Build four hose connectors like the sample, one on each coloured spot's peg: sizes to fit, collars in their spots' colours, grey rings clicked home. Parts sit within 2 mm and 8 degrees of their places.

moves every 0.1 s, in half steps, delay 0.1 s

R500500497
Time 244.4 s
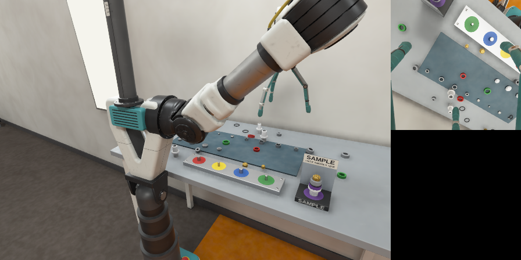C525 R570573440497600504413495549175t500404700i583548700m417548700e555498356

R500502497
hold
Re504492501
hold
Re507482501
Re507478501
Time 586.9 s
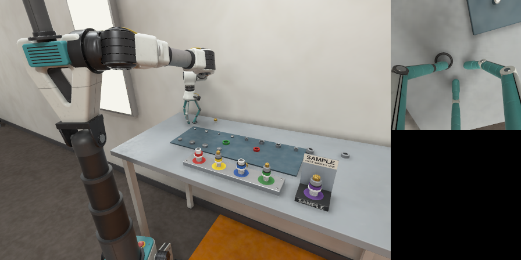C525 R481637574488599499403488481034t500477700i520512699m480512700e507534498

R452500512
R447500498
R441500483
R441500470
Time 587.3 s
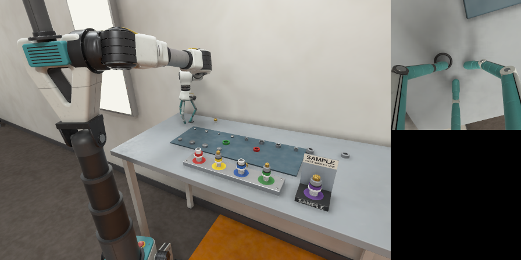C525 R474637577488599499403488481034t500477700i520512699m480512700e503535501

R443498460
R446498454
R448500448e510492493
R451502446
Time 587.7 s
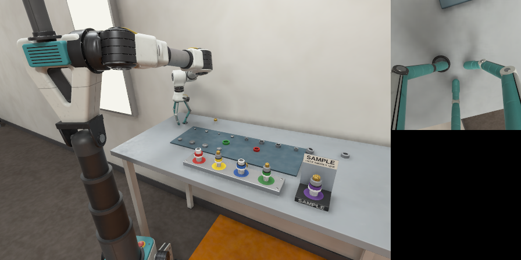C525 R464637572488599500403489481034t500477700i520512699m480512700e505534500

R450502445
R449500446
R449500446
R450500445
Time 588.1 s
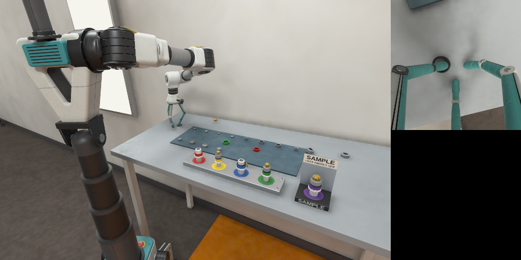C525 R456637564488599500403489481034t500477700i520512699m480512700e507533498

R450500445
R450500445
R451500446
R450500445
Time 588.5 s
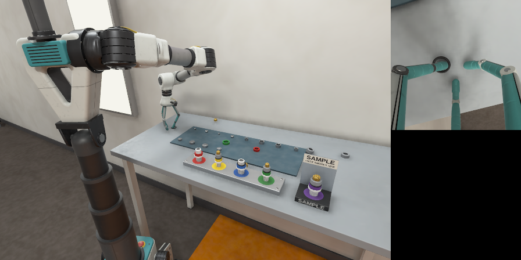C525 R448637555489599500402489481034t500477700i520512699m480512700e508533497

R452500444
R452500444
R453500446
R454500447e491500509
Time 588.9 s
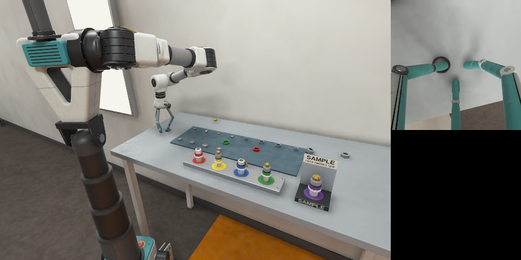C525 R440637547488599500403489481034t500477700i520512699m480512700e508533496

R452498448e488500511
R451498446e488500511
R451498446e486504512
R452502444e484506513
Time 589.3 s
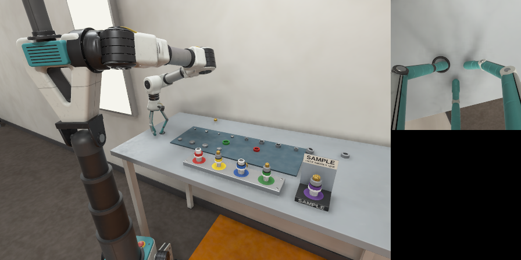C525 R432637539488599500403488481034t500477700i520512699m480512700e507533497

R453502446
R451500446
R450500447
R449498446
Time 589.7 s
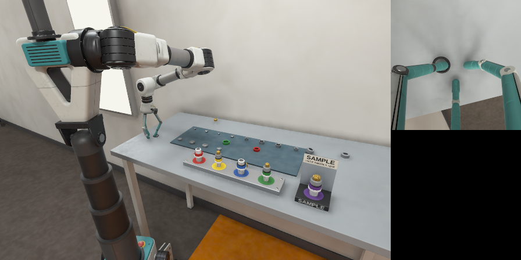C525 R425637531488599500403488481034t500477700i520512699m480512700e505534499

R449498446
R449498446
R450500445
R450500445
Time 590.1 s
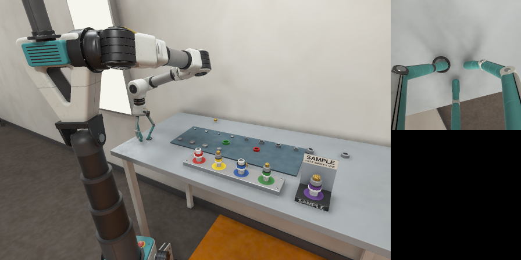C525 R415637522488599499403488481034t500477700i520512699m480512700e502536501

R450500443e465512523
R449500446
R448502448
R445502452
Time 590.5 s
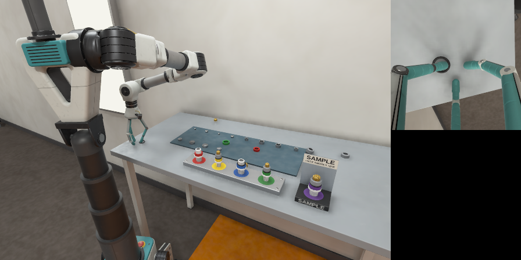C525 R407637514488599499403488481034t500477700i520512699m480512700e497538504

R444502455
R440500459
R439498466
R438498472
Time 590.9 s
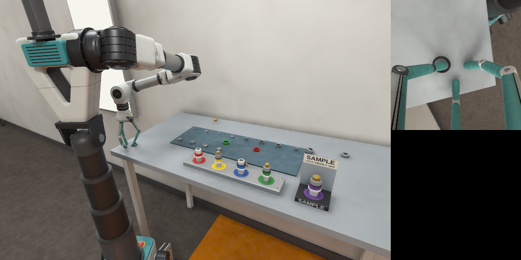C525 R398637507488599499403488481034t500477700i520512699m480512700e490541508

R435500475e434516528
R438500481e435514527
R445500486e440512523
R453500489e449510518
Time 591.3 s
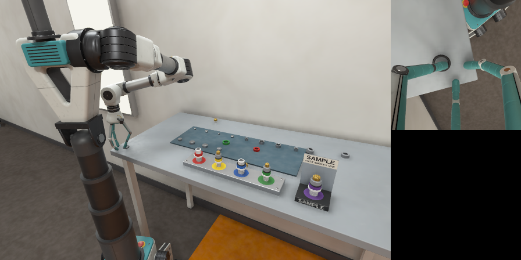C525 R387637503488599499403488481034t500477700i520512699m480512700e480544512

R460500489
R468500490
R475500491
R483500493
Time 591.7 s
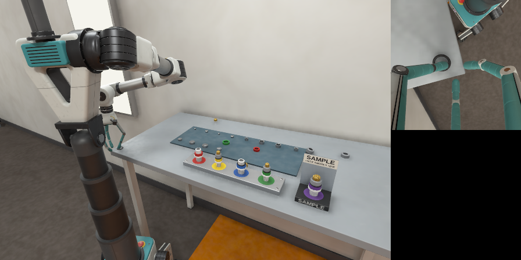C525 R380637501488599499403488481034t500477700i520512699m480512700e473545514

R487500493
hold
hold
hold
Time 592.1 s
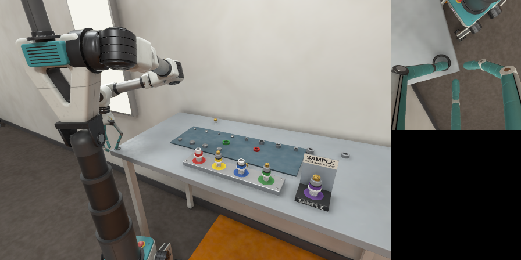C525 R377637501488599499403488481034t500476700i520512699m480512700e471546515

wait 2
R498500496
R495500496
R493500495
R490500494
R487502493
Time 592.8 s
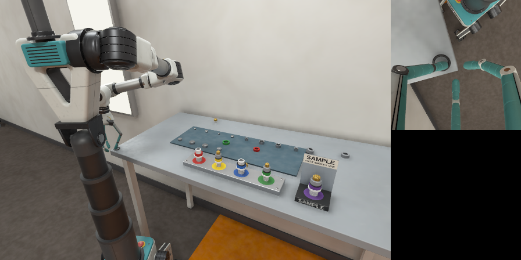C525 R377637500488599499403488481034t500476700i520512699m480512700e470546515

R486502494
R486502494
R486500494
R488500495t500501500
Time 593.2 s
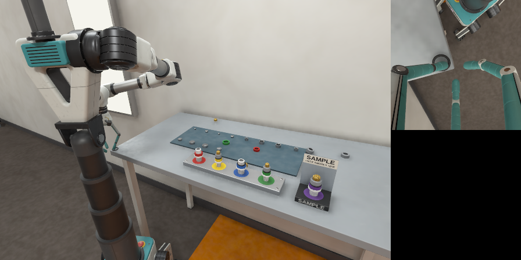C525 R374637500488599499403488481034t500476700i520512699m480512700e467547516

hold
R495500496
hold
hold
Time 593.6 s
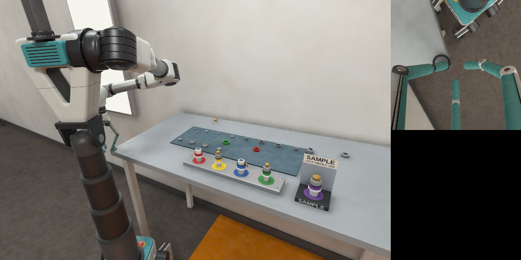C525 R373637499488599499403488481034t500477700i520512699m480512700e466547516

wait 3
R501500497
R499500498
R498500496
R498500496
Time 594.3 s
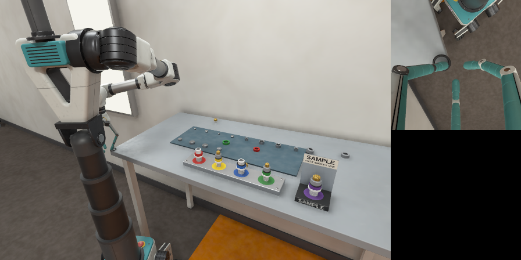C525 R372637499488599499403488481034t500477700i520512699m480512700e466548516

Rt500499500
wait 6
R504500500
R506496499
R506492499
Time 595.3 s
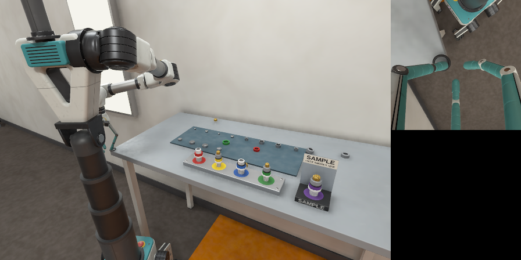C525 R372637499488599499403488481034t500477699i520512699m480512700e465548516

R506488499
R506486499501500497500
R509486500503500492500t500497500i503502500m497502500
R519488501504500486500t500492500i507504500m492504500
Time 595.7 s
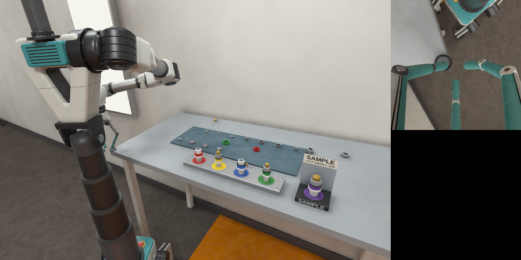C525 R373635499488599499403488481034t500476699i520512699m480512700e466547516

R530492505505500484500t500492500i507504500m493504500
R535496506504500482500
R535500506503500480500
R530504505503500480500
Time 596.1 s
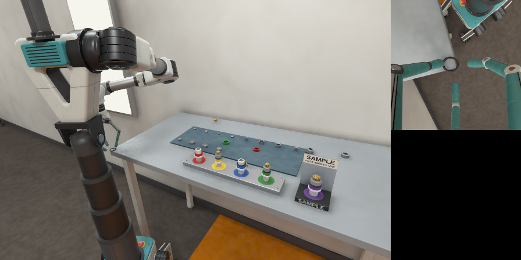C525 R377634500496600501402497481051t500468700i527516699m472516700e464544518

R523506501505500479500
R516506501504500482500
R511504499503500485500e465510503
hold
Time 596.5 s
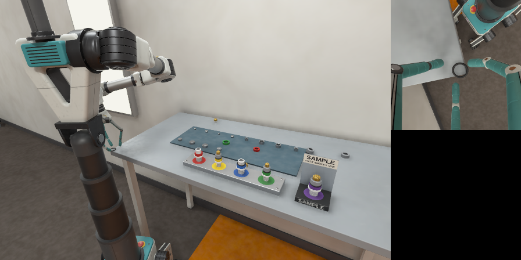C525 R381635501506600503402506481052t500467700i528516699m472516700e460543519

R504502498502500495500
hold
hold
hold
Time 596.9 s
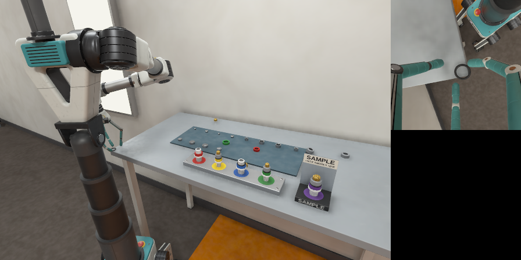C525 R382635502511599504403512481052t500467700i528516699m472516700e458544519

R501502497
R501506497
R501508497
R503510496
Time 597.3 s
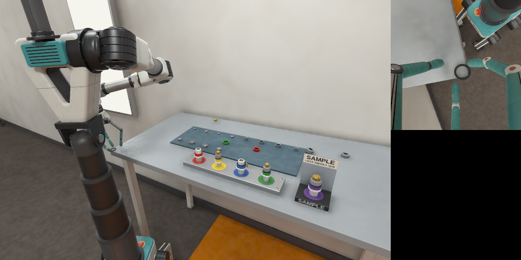C525 R382636502511599504403512481052t500467700i528516699m472516700e458545519

R503510496
R504510498
R502508499
R502508499
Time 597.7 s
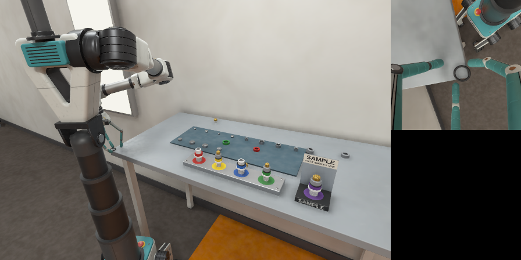C525 R382637502511599504403512481052t500467700i528516699m472516700e457546519

hold
hold
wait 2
Rt500505500i496498500m505497500
hold
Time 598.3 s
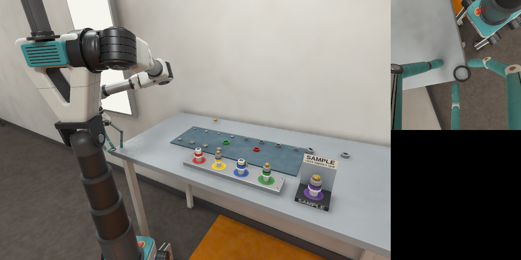C525 R382638502511599504403512481052t500467700i528516699m472516700e457546518

Rt500505500i496498500m505497500
hold
Rt500505499i493496498m508496498
Rt500509497i488493496m513493496
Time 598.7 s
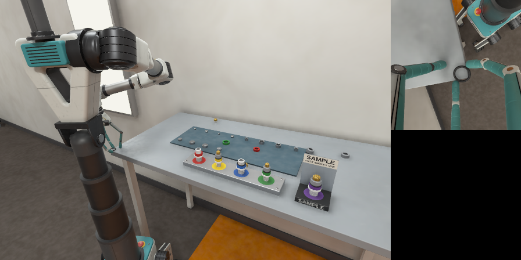C525 R382638502511599504403512481042t500473700i524514700m476513700e457546518

Rt500505498i491495497m509495497
Rt500497501i500500501m500501500
Ri500502502m499502501
Rm499502501
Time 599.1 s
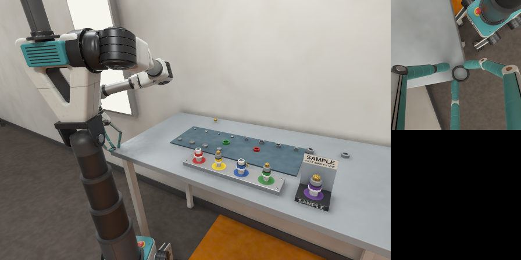C525 R382638502511599504403512481034t500479698i522511698m479511699e457546518

Rm500501501
hold
hold
Ri498499500
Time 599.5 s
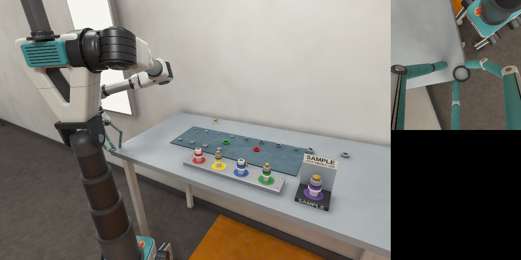C525 R382638502511599504403512481039t500475699i523513700m477513700e458546518

Rm502499500
R504498498i497499500
hold
R504494498
R505492497i497498499m503498499
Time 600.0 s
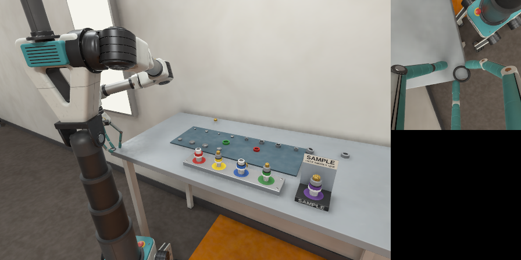C525 R382638502511599504403512481039t500475699i523514700m477514700e458546518

R509488500
R516486501i497498499
R524484503
R530484505
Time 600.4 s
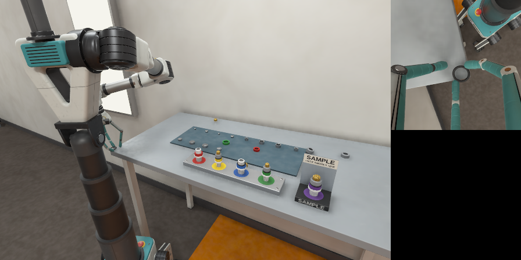C525 R383636502511599504403512481037t500475699i522512700m478512700e459545519

R532484506
R531486504m503500499
R529488503
R523490501
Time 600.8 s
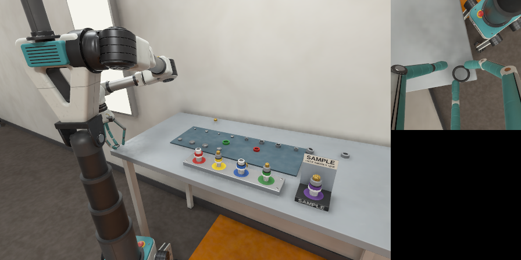C525 R388634503511599504403512481037t500475699i522512700m478512700e464543518

hold
hold
hold
Ri497500499
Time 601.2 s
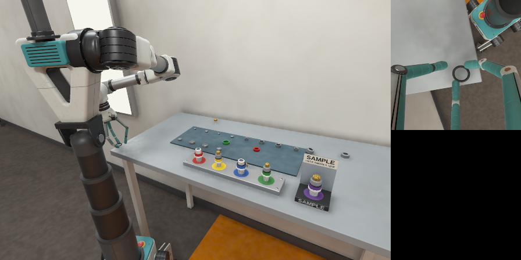C525 R391632503511599504403512481037t500475699i522512700m478512699e466542518

hold
hold
R508498498500496500500
R513496500500494500500
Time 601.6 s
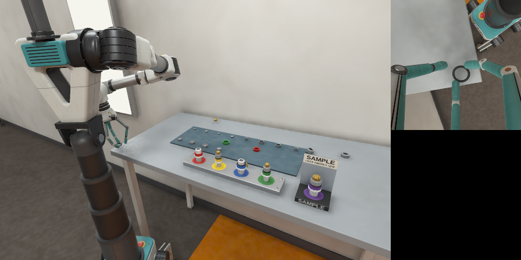C525 R391632503511599504403512481037t500475699i522512699m478512699e466542518

R525494500500492500500
R537492501500490500500m503500499
R551488502500488500500
R561484504500486500500
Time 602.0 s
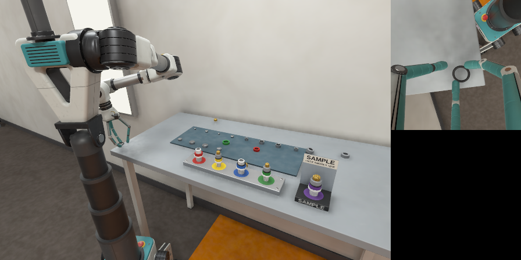C525 R395631504511599505404512476037t500475699i522512699m478512699e469540518

R575480505500486500500
R584476505500484500500e576458480
R597474508500484500500e585452473
R605470510500484500500
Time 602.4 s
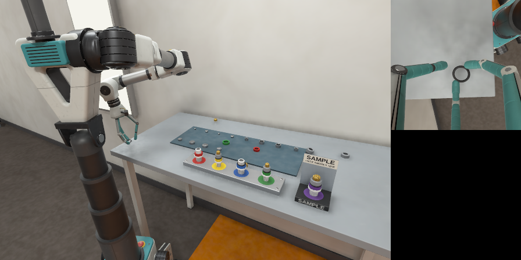C525 R407628505511599506406512468037t500475699i522512699m478513699e480536515

R611472505500484500500m503500500
R613472495500482500500
R612476477499482498500i497500499
R608478461499482498500e594458430
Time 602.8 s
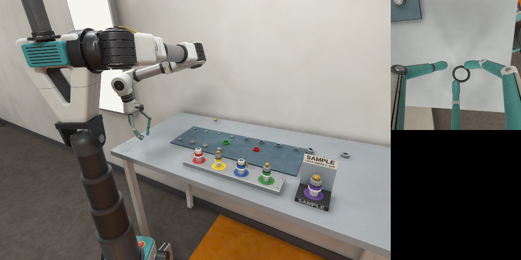C525 R425624506510599507409512460037t500475699i522512699m478513700e497528507

R605482451499482498500e590460423
R603484450500482500500m504499500e588462413
R604484449500482500500i498500500e589464399
R607484450500482500500m504499499e588466384
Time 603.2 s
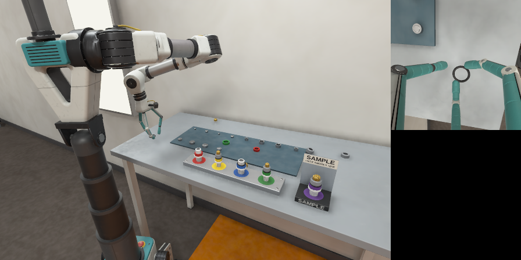C525 R442621499509599508414512450037t500475699i522512699m478513700e514521494

R609482449499482498500e586468371
R608482448499482498500e581468358
R606482448499482498500e574472344
R606484448500484500500i496500499e561478325
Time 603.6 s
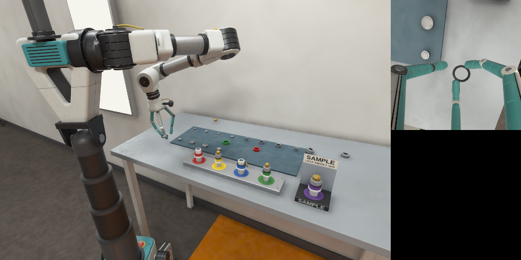C525 R460618492509599509420512442037t500475699i522513700m479512700e528516473

R606486448500484500500m502499499
R606488448500486500500
R602488444499486498500
R596488438499488498500i497499500e498512291
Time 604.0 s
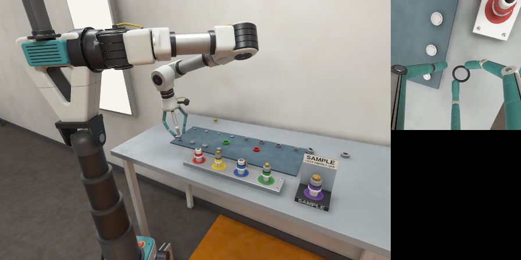C525 R477616484508599509425512435037t500475699i522513699m478512699e538513442

R587488425499488498500m503500500e478518288
R577490414502490499500e456520284
R566492411e442512300
R558496413i497499499m503500499e433504325
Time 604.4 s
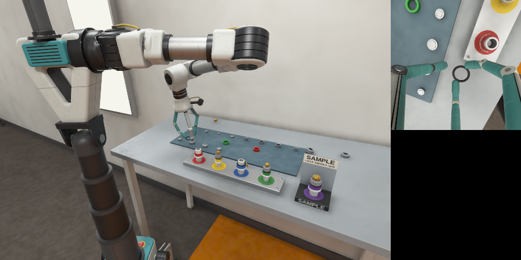C525 R489614475507599509429512431037t500475699i522513700m478512700e536515407

R548498425e435496360
R539502437m503501499e441492389
R530508450i497499499e457490423
R522514464
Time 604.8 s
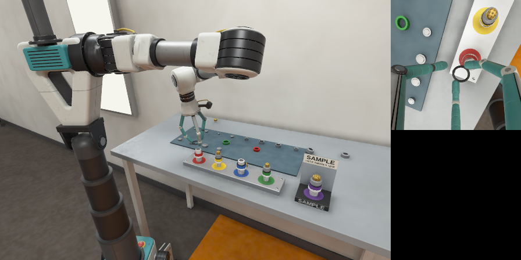C525 R498614461507599510430512430037t500475699i521512700m478513699e525515382

R513518477
R508516489
R504512495
Rm503499499
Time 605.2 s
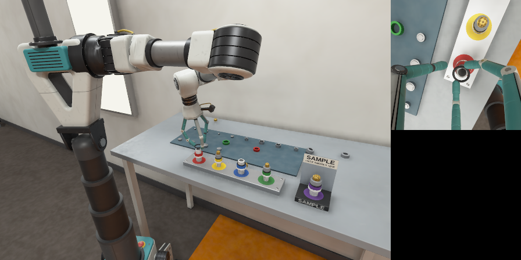C525 R500616458508599510430513430037t500475699i521512699m478513699e521514375

Rm503499500
hold
hold
Rm504499499
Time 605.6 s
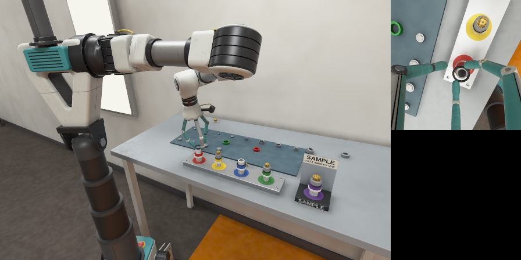C525 R500616458508599510430513430037t500475699i521512699m478513700e522514375

hold
R500502500
Ri497500500m504499499
hold
